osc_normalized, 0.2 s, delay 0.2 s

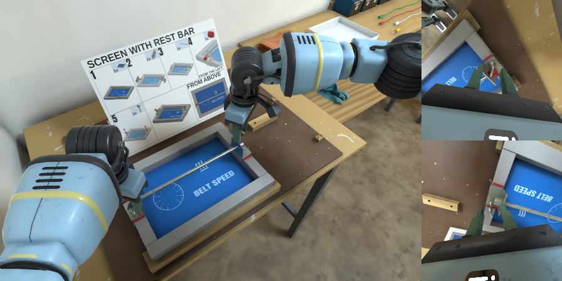R 575 15 986, 0 0 -100, -50 87 0, 37. L 543 354 986, 0 0 -100, 76 64 -1, 37. Base. Camera 209 339 1532, 54 -34 -77, -55 -84 -2

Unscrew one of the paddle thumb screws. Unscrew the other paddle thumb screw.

[0.000, -0.007, -0.001, 0.000, 0.000, -0.605, 0.33, 0.001, 0.003, -0.005, -0.001, 0.000, -0.620, 0.33, 0.000, 0.000, 0.000]
